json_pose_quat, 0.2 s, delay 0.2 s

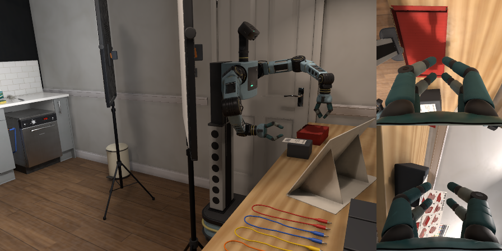R 349 -204 932, 100 9 4, -7 26 96, 29, tips 19 -22 131, 19 23 131, -19 22 131, -19 -22 131. L 536 64 983, -1 0 -100, 99 -10 -1, 9, tips 19 13 131, 19 -13 131, -19 -13 131, -19 13 131. Base. Camera 710 -1806 1392, -50 83 -25, 86 51 -4
{"right": {"position": [0.349, -0.204, 0.932], "rotation": [0.554, 0.396, 0.567, 0.464], "gripper": 0.029, "thumb": [0.019, -0.022, 0.131], "index": [0.019, 0.023, 0.131], "middle": [-0.019, 0.022, 0.131], "ring": [-0.019, -0.022, 0.131]}, "left": {"position": [0.536, 0.064, 0.983], "rotation": [0.003, -0.742, -0.670, 0.002], "gripper": 0.009, "thumb": [0.019, 0.013, 0.131], "index": [0.019, -0.013, 0.131], "middle": [-0.019, -0.013, 0.131], "ring": [-0.019, 0.013, 0.131]}, "base": [0.000, 0.000, 0.000]}

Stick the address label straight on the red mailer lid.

{"right": {"position": [0.345, -0.228, 0.900], "rotation": [0.510, 0.487, 0.509, 0.494]}, "left": {"position": [0.547, 0.056, 0.979], "rotation": [0.001, -0.742, -0.670, 0.000], "ring": [-0.019, 0.012, 0.132]}}
